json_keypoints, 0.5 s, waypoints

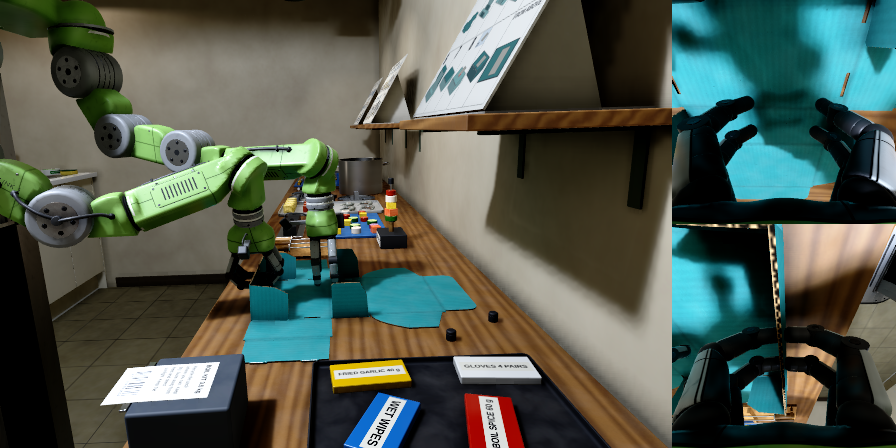R 483 -16 39, 1 22 -97, -100 -1 -1, 0, tips 18 -7 128, 18 7 127, -18 7 127, -18 -8 129. L 627 38 42, 5 0 -100, -1 100 0, 66, tips 18 42 144, 18 -41 144, -18 -40 143, -18 40 143. Base. Camera 650 -911 361, 0 98 -21, 100 -1 -3
{"right": {"points": [481.7, -43.1, 156.3, 492.6, -16.4, 39.4, 472.6, -16.6, 39.2], "thumb": [18.3, -7.5, 127.9], "index": [18.4, 7.3, 127.3], "middle": [-18.4, 7.3, 127.1], "ring": [-18.4, -7.9, 128.9]}, "left": {"points": [621.4, 38.0, 161.7, 626.7, 81.3, 41.8, 627.4, -4.8, 41.7], "thumb": [18.4, 41.5, 143.6], "index": [18.4, -40.5, 143.7], "middle": [-18.4, -40.1, 142.5], "ring": [-18.4, 39.7, 142.9]}, "base": [0.0, 0.0, 0.000]}

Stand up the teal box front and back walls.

{"right": {"points": [481.6, -43.1, 142.9, 491.3, -17.3, 25.7, 471.3, -17.6, 25.7], "thumb": [18.4, 2.4, 121.0], "index": [18.4, -13.0, 116.0], "middle": [-18.4, -11.4, 116.1], "ring": [-18.4, 13.5, 113.8]}, "left": {"points": [645.4, 92.5, 221.3, 677.9, 121.4, 106.0, 678.8, 65.0, 105.9], "thumb": [18.4, 27.6, 130.4], "index": [18.4, -23.3, 130.8], "middle": [-18.4, -22.7, 130.6], "ring": [-18.4, 22.9, 130.9]}, "base": [0.1, 0.0, 0.000]}
